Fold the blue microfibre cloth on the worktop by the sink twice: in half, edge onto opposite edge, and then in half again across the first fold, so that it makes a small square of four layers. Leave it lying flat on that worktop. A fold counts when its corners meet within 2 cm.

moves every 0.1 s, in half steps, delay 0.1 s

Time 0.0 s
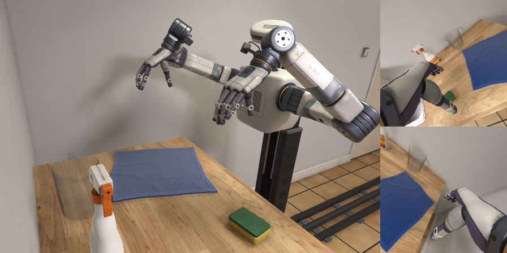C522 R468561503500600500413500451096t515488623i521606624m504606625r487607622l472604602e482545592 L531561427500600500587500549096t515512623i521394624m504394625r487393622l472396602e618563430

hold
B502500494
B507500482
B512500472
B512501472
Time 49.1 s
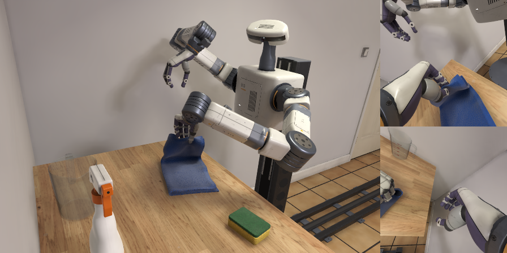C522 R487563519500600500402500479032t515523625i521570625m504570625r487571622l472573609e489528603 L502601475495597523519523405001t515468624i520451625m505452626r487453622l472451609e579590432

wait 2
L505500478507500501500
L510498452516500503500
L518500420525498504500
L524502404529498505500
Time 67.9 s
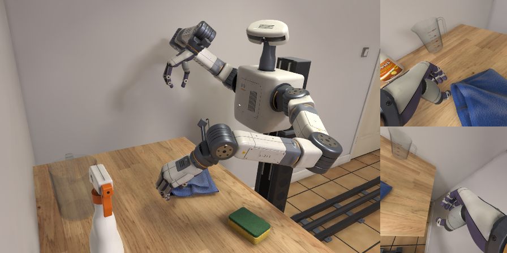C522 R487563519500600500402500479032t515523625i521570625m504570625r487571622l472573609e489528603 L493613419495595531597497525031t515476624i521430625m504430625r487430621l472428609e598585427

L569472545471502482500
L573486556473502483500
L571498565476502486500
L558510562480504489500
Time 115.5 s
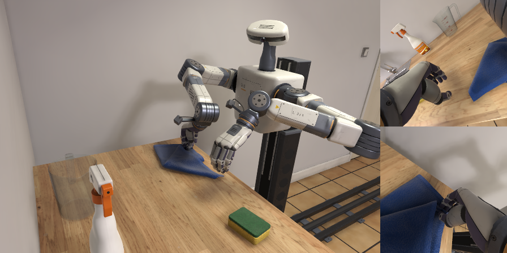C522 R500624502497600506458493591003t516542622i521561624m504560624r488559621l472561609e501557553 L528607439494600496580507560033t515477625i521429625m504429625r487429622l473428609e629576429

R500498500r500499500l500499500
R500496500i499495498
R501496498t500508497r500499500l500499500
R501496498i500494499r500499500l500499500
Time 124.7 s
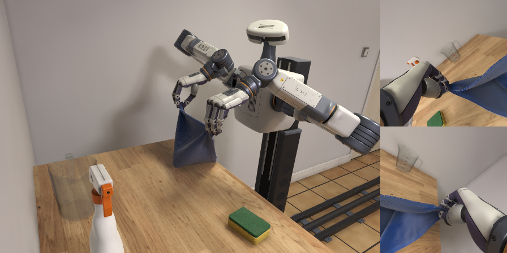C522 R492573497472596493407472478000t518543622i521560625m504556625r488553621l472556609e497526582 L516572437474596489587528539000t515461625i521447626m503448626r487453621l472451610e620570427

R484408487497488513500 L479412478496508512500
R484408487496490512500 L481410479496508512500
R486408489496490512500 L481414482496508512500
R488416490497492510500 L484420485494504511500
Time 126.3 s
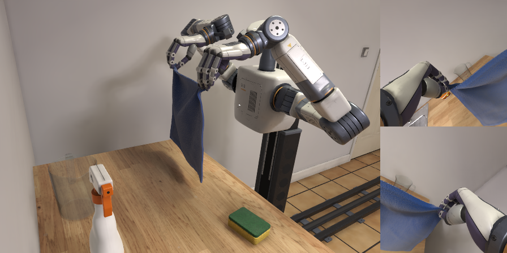C522 R487540492460591486414458470000t519544622i522561626m504556625r488553621l472555609e503517586 L509540430460591486586542530000t515461625i521447626m503448626r487453621l472451610e607563427

hold
hold
hold
hold
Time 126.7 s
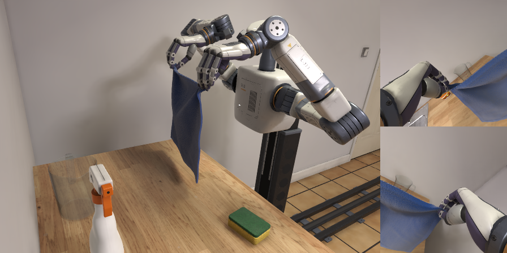C522 R487540492460591486414458470000t519544622i522561626m504556625r488553621l472555609e503517586 L509540429460591486586542530000t515461625i521447626m503448626r487453621l472451610e607564427

hold
hold
hold
hold
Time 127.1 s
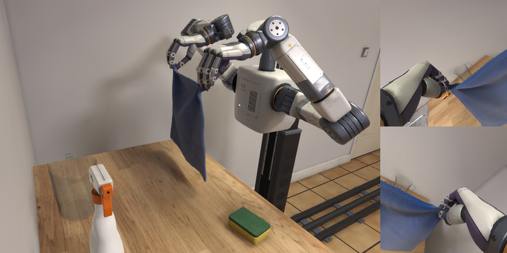C522 R487540492460591486414458470000t519544622i522561626m504556625r488553621l472555609e503517586 L509540429460591486586542530000t515461625i521447626m503448626r487453621l472451610e607564427

hold
hold
hold
hold
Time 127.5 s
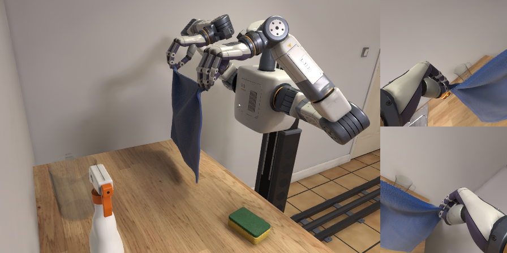C522 R487540492460591486414458470000t519544622i522561626m504556625r488553621l472555609e503517586 L509540429460591486586542530000t515461625i521447626m503448626r487453621l472451610e607564427

hold
hold
hold
hold
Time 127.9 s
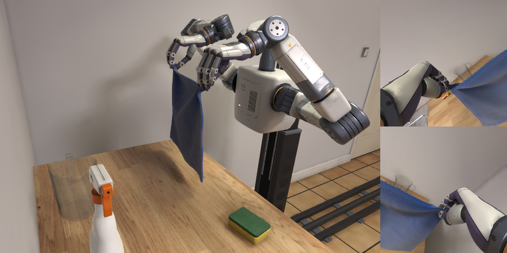C522 R487540492460591486414458470000t519544622i522561626m504556625r488553621l472555609e503517586 L509540429460591486586542530000t515461625i521447626m503448626r487453621l472451610e607563427

hold
R488500496500498500500 L491500498499498502500
R475500493500496503500 L481500492499496502500
R456500488499494504500 L466502488499492504500
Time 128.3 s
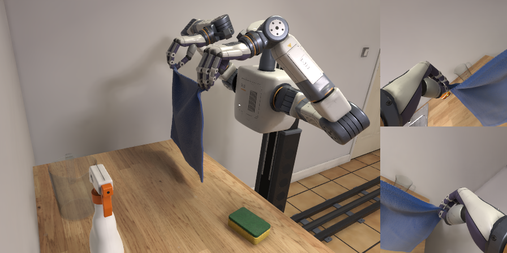C522 R486540491460590486415457470000t519544622i522561626m504556625r488553621l472555609e502518586 L508540429460590485585543531000t515461625i521447626m503448626r487453621l472451610e606563427

R444502483498494506500 L454502484499490504500
R429502476496492505500 L443504482498488506500e463488504
R419504473497492507500 L434504477496488505500
R410504471497492507500 L424504473498486506500
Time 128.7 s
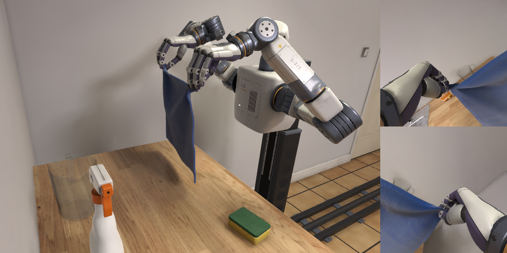C522 R474540488458589483418454466000t519544622i522561626m504556625r488553621l472555609e499521586 L499541426458589482582545536000t515461625i521447626m503448626r487453621l472451610e600562428

R409506470497494507500 L420504472498486506500
R405506468497496507500 L417506469497488507500
R405508468495498509500 L417508469495488506500
R407508466495498509500 L414510467495488506500
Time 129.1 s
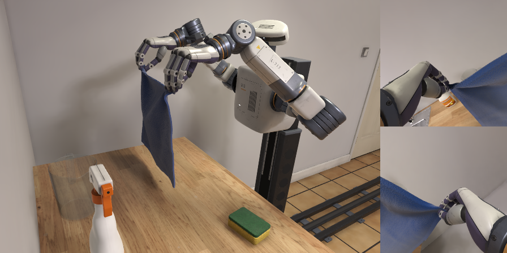C522 R456541481454587480421450464000t519544622i522561626m504556625r488553621l472555609e496527582 L484541420457587477577549541000t515461625i521447626m503448626r487453621l472451610e587561430

R410508469497500507500 L413510468498490506500
R411510470497500507500 L413512468498492506500e437492524
R417512472497500507500e494544459 L420512469496492505500
R429512476e493548461 L432510473496492505500
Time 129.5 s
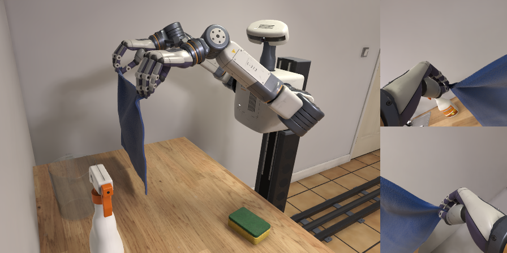C522 R438543475450584478424446465000t519544622i522561626m504556625r488553621l472555609e495534575 L467544413456585473572552545000t514461625i521447626m503448626r487453621l472451610e574560434

R443510482496500505500 L444508478
R457508486 L455508482497496503500
R472506490 L470508489
R493516497 L491516498
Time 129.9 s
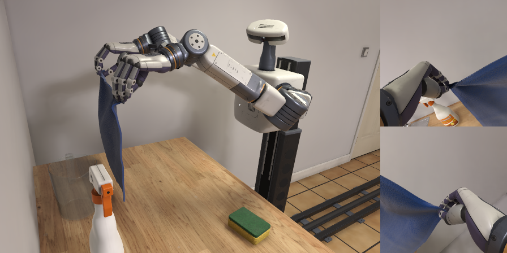C522 R428545472448582477425443466000t519544622i522561626m504556625r488553621l472555609e495540569 L456545409455584470570554547000t514461625i521447626m503448626r487453621l472451610e567559438

R512526504 L512528504
R528542513 L530542511
R541552520 L543550517501498498500
R555558524 L555556524504498495500
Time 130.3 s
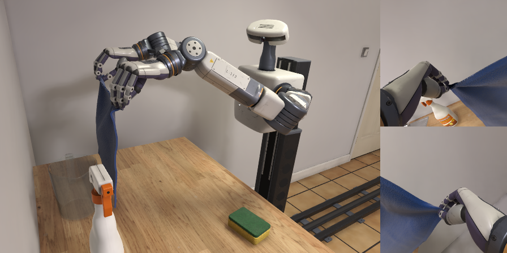C522 R431553473448582476425443466000t519544622i522561626m504556625r488553621l472555609e491541574 L460553410455584469569554547000t514461625i521447626m503448626r487453621l472451610e572564435

R564558529500500500500e481490549 L564558526505498494500
R570560531 L568560527506498492500
R569560529 L568560527506496492500e564522477
R567564528 L566562527506496492500e565518480
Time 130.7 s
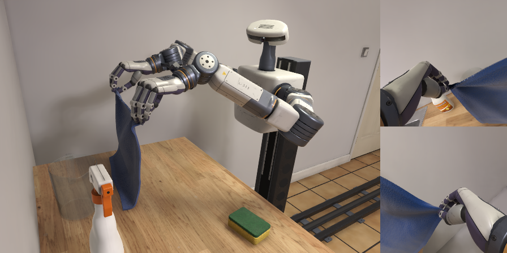C522 R442563478448582476426442466000t519544622i522561626m504556625r488553621l472555609e488540583 L471563415459586471571550550000t514461625i521447626m503448626r487453621l472451610e584570430

R563566530 L563564527503498493500
R563568530 L563566527503498493500
R564566529 L566564527505498494500
R563566527 L564564526506498492500
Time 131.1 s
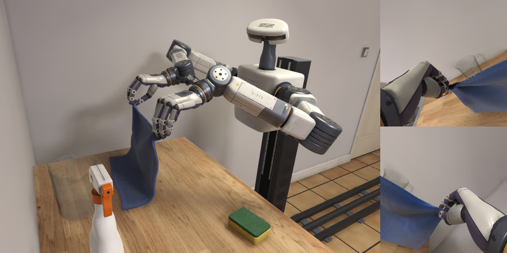C522 R455575484448582476426442466000t519544622i522561626m504556625r488553621l472555609e485541587 L483575421463589472571546553000t514461625i521447626m503448626r487453621l472451610e596574427

R563566527 L564566526506498492500
R563566527 L561566526506498492500
R563566527 L561568526506496492500
R561566526 L560568525506496492500
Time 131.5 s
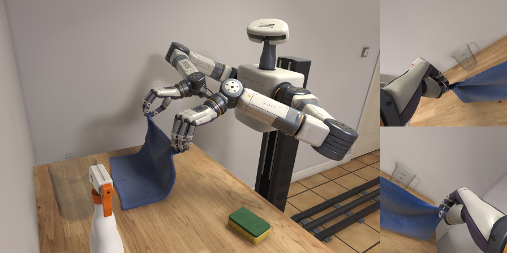C522 R468590490448582476426442466000t519544622i522561626m504556625r488553621l472555609e484544586 L497590427468591476572540556000t514461625i521447626m503448626r487453621l472451610e607577426

R561566526 L560570525506496492500
R558566526 L560570525508498491500
R558564526 L558568524506498489500
R561564526 L560568525507498488500
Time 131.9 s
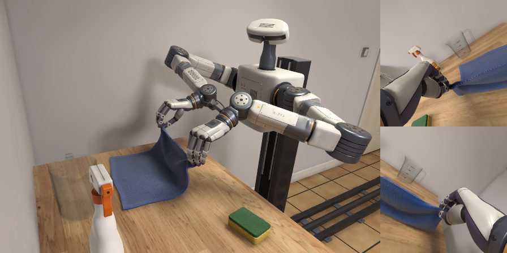C522 R479601495448582476425443466000t519544622i522561626m504556625r488553621l472555609e484549583 L507601431472594479573535559000t514461625i521447626m503448626r487453621l472451610e617579427

R563564527 L560568525509498489500
R563562527 L562564524510498488500
R563560527e513524462 L562560524510500488500
R558552526e521510458 L558554524510500488500
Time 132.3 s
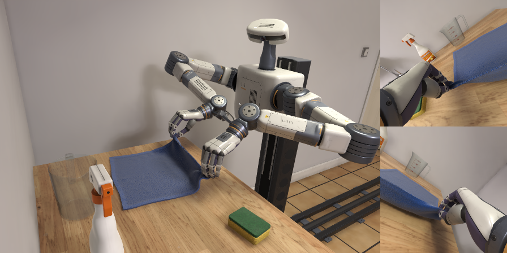C522 R491613500448582476425443466000t519544622i522561626m504556625r488553621l472555609e485555576 L519614436480597483575526561000t514461625i521447626m503448626r487453621l472451610e627579429

R551544523e517514463 L551544520510500488500
R540532517e508528473 L540532514510500488500
R528524513e497546488 L527520511508500491500
R514514508e494536498 L513512506505500494500
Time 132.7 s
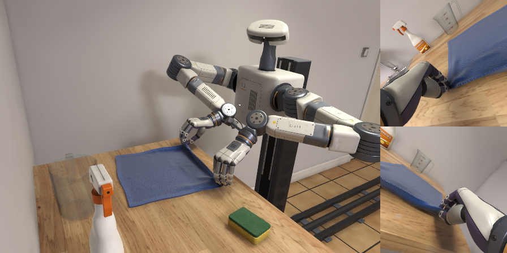C522 R500621504448582476425442466000t519544622i522561626m504556625r488553621l472555609e487559571 L529623440487599490576516562000t514461625i521447626m503448626r487453621l472451610e632578430

hold
hold
hold
R503504500503500497500 L503504497505508494500
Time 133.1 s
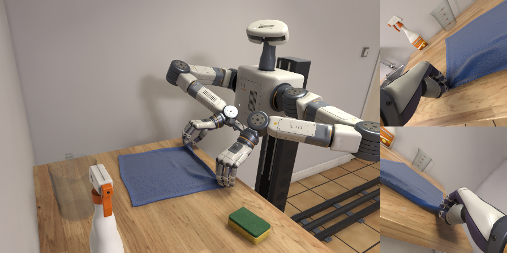C522 R501622505448582476425443466000t519544622i522561626m504556625r488553621l472555609e486562571 L530624441489599491577514563000t514461625i521447626m503448626r487453621l472451610e633578430

R504506501504500495500 L505506497509514489500
R503506503502500494500t498504498i499494498m500499499r499503500l500503501 L507506498508512491500t502488495i499506497m501501498r500495501l499495500
R503502503501500496500t497493501i499500499m500505500r499509500l499508501 L509502502t501495498i500501498m501498499r500493500l499493500
R511498506502500494500t496485502i500504500m500509501r500512500l500510500e503488500 L507492503t501512499i500485500m501487499r500484500l499481500
